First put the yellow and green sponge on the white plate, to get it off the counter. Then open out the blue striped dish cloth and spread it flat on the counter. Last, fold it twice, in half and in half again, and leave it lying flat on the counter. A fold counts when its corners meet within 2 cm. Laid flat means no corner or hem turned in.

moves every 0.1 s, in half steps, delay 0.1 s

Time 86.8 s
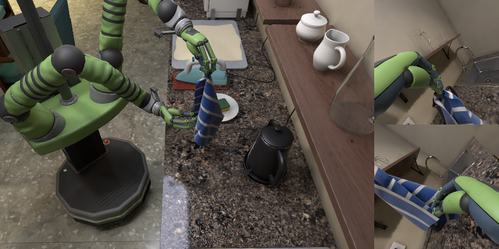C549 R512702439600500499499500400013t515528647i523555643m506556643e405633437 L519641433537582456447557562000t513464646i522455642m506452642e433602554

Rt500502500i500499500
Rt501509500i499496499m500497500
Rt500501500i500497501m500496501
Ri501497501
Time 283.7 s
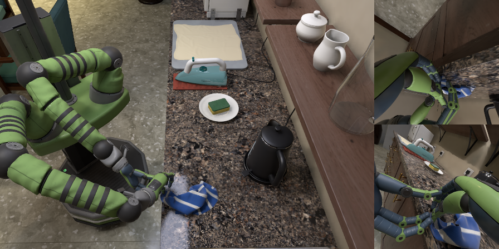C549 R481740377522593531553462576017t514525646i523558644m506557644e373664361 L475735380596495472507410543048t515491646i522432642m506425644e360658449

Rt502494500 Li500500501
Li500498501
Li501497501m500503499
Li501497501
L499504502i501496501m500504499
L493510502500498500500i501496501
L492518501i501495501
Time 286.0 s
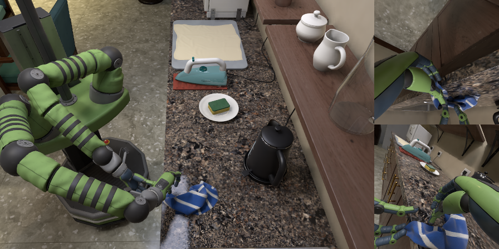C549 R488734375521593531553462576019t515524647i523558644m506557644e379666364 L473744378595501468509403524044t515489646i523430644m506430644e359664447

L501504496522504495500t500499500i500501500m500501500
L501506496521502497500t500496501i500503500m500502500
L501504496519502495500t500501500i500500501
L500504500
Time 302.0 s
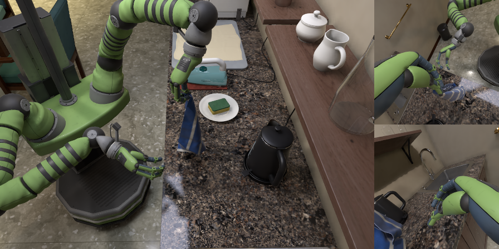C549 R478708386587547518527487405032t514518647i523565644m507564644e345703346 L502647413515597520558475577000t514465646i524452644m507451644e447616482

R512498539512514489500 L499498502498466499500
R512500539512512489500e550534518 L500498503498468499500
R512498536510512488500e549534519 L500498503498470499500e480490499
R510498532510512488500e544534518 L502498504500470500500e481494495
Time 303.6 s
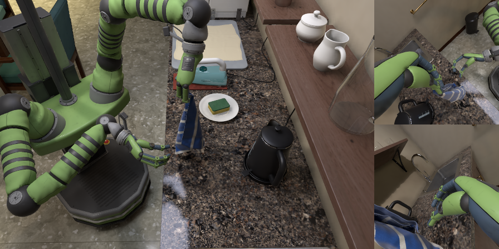C549 R483707398595531509509500400033t514517647i523565644m507564644e364715353 L502647413506597523521476595000t514465646i524452644m507451644e439611483

hold
hold
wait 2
R502498504507502501500
R505500507514506501500t501501500i500499500
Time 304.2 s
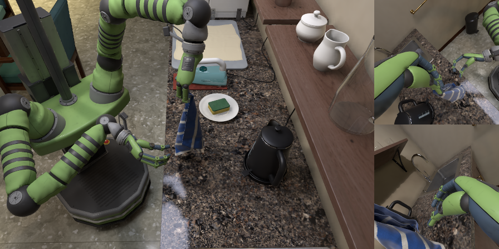C549 R483707398595531509509500400033t514517647i523565644m507564644e364715353 L502647413506597524521476595000t514465646i524452644m507451644e439611483

R508498509522508502500m500499500
R510500510524510502500m499500500
R511498512527512502500m500499500
R511498512530514501500i500499500
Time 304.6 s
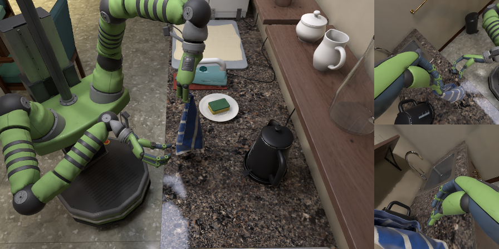C549 R484707399595531508505511401031t515518647i523564644m506564644e368717355 L502647413506597523521476595000t514465646i524452644m507451644e439611483

R511496515532514503500t500504500i500497499m500498499
R513498513533514501500t500502500i500499500m500499500
R514498514534514502500t500504501i500498500m500499500e536506522
R514498511534514502500t499500500i500500501e533492517
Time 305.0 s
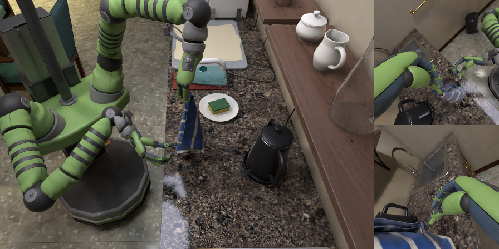C549 R486707401595530506497528404027t515521647i523562644m506563643e374719359 L502647413506597523521476595000t514465646i524452644m507451644e439611483

R513498513533514501500t500499500m500499500e531486515
R511498512532514503500m499500500e527482512
R510498513530512501500m500499500e522474508
R510498510529512503500i500499499m500501500e517466504
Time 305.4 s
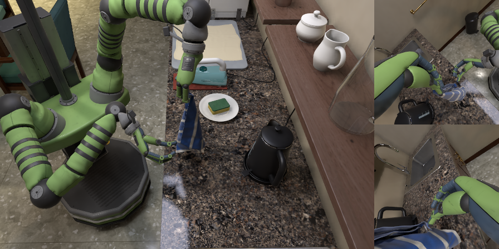C549 R489707402595530505490545411027t515520647i523562644m506562643e379718362 L502647413506597523521476595000t514465646i524452644m507451644e439611483

R510498510527510502500t500503500i500497499m500499500e514466501
R511498509522510502500t500501500i500499500e514472501
R512500507514506501500t500503500i500498500e510476500
R512502507t500499500i500501500e507476501
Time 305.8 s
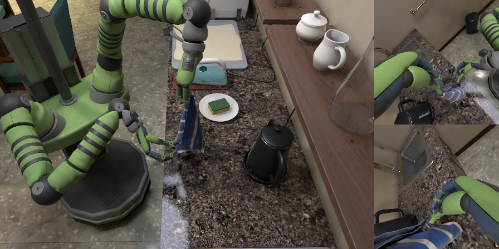C549 R491707404595531503485557419024t515522647i523560644m506561643e381713362 L502647413506597523521476595000t514465646i524452644m507451644e439611483

R512502505e504482498
R512504505e504490501
R512506505
R513504506
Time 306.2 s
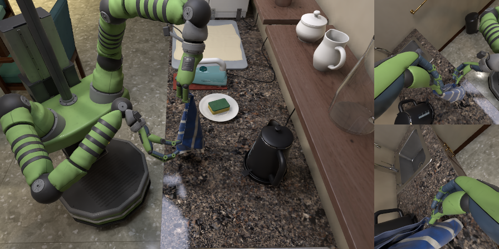C549 R493708404595531503484558420025t515521647i523561644m506561643e383710362 L502647413506597523521476595000t514465646i524452644m507451644e439611483

R513506506
R515506504
R515504504
R516504503
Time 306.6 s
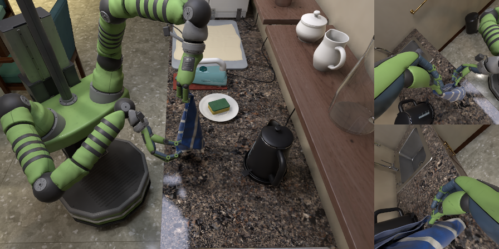C549 R495709405595531503484558420025t515521647i523561644m506561643e384710363 L502647413506597523521476595000t514465646i524452644m507451644e439611483

R516504503
R514504501
R510502503
hold
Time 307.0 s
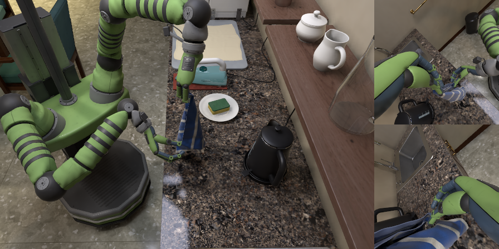C549 R498710405595531503484558420025t515521647i523561644m506561643e386710364 L502647413506597523521476595000t514465646i524452644m507451644e439611483

hold
hold
hold
hold
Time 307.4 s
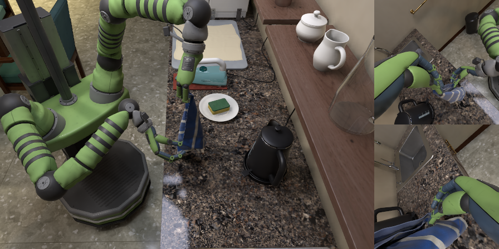C549 R499710405595531503484558420025t515521647i523561644m506561643e386710365 L502647413506597523521476595000t514465646i524452644m507451644e439611483

R497498500
hold
R496498499
hold
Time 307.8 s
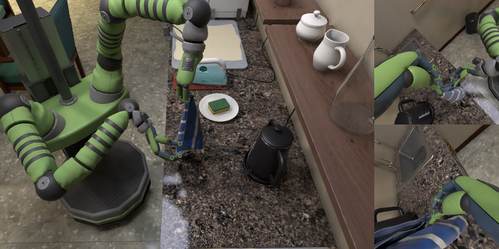C549 R498710405595531503484558420025t515521647i523561644m506561643e386710364 L502647413506597523521476595000t514465646i524452644m507451644e439611483

hold
hold
hold
hold
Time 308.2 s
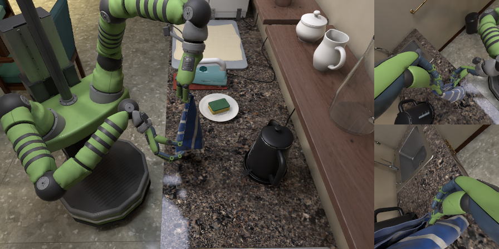C549 R498710405595531503484558420025t515521647i523561644m506561643e386710364 L502647413506597523521476595000t514465646i524452644m507451644e439611483

R499498502i500499500
R499498504t500501500
R499496504t500506500i499496499m500498499
R499494504t500504499i500496500m500496500
R499494504t500504499i500496500
R499494504t500504500i501497501m500496501
Ri500496500m500496500
